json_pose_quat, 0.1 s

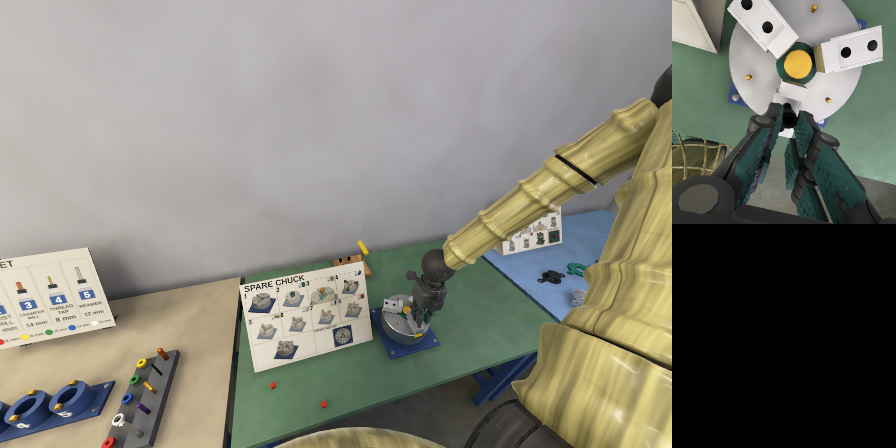R 423 -462 172, 1 -1 -100, -16 -99 1, 15. Base. Camera 132 -36 832, 76 -33 -57, -40 -92 0
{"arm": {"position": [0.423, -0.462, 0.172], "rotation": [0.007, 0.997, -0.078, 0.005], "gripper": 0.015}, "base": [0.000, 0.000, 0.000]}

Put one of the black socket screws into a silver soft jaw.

{"arm": {"position": [0.422, -0.461, 0.166], "gripper": 0.000}}
